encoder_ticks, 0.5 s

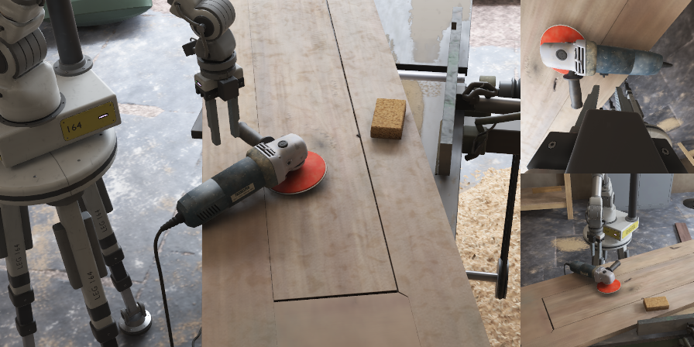R joints -25 25 7 99 -4 57 32, 437 244 157, 0 0 -100, 2 -100 0, 30. Torso joints 230. Camera 1625 -356 1092, -69 39 -61, 53 84 -7
1763,2328,2126,3172,2007,2694,2416,30,230

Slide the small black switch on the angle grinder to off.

1757,2385,2120,3209,1999,2601,2429,30,230
